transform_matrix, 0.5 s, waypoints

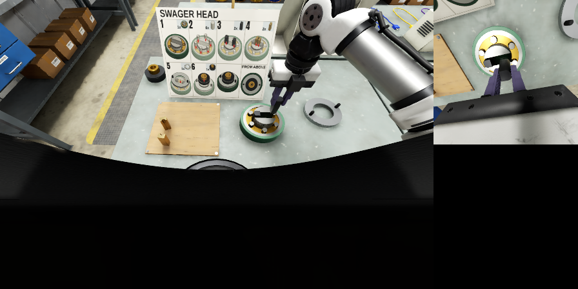R 569 -200 132, 0 0 -100, -3 -100 0, 22. Base. Head 0 63. Camera 233 0 482, 45 0 -89, 0 -100 0
matrix: 1.000 -0.028 -0.003 0.569 -0.028 -1.000 0.003 -0.200 -0.004 -0.003 -1.000 0.132; gripper: 0.022
base: 0.000 0.000 0.000
head: -0.001 1.099

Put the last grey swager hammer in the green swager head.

matrix: 0.999 -0.036 0.005 0.571 -0.036 -0.999 0.002 -0.206 0.005 -0.002 -1.000 0.113; gripper: 0.015
